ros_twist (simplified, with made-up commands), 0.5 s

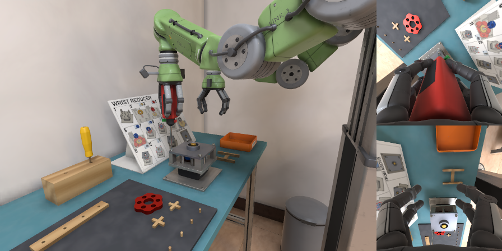R 375 -203 194, 0 1 -100, -100 1 0, 69, tips 18 -43 147, 18 43 147, -18 43 147, -18 -43 147. L 414 56 231, 0 0 -100, 77 -63 0, 21, tips 20 19 145, 18 -18 145, -18 -15 145, -18 17 146. Base. Camera 47 582 350, 48 -84 -25, -87 -50 -2

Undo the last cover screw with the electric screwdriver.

right_twist: {linear: {x: 0.000, y: 0.000, z: 0.000}, angular: {x: 0.00, y: 0.00, z: 0.00}}
right_gripper: {position: 0.070}
right_thumb: {thumb_x: 0.000, thumb_y: 0.000, thumb_z: 0.000}
right_index: {index_x: 0.000, index_y: 0.000, index_z: 0.000}
right_middle: {middle_x: 0.000, middle_y: 0.000, middle_z: 0.000}
right_ring: {ring_x: 0.000, ring_y: 0.000, ring_z: 0.000}
left_twist: {linear: {x: 0.000, y: 0.002, z: 0.002}, angular: {x: 0.00, y: 0.00, z: 0.00}}
left_gripper: {position: 0.006}
left_thumb: {thumb_x: 0.000, thumb_y: 0.000, thumb_z: 0.000}
left_index: {index_x: 0.000, index_y: 0.000, index_z: 0.000}
left_middle: {middle_x: 0.000, middle_y: 0.000, middle_z: 0.000}
left_ring: {ring_x: 0.000, ring_y: 0.000, ring_z: 0.000}
cmd_vel: {linear: {x: 0.000, y: 0.000}, angular: {z: 0.000}}
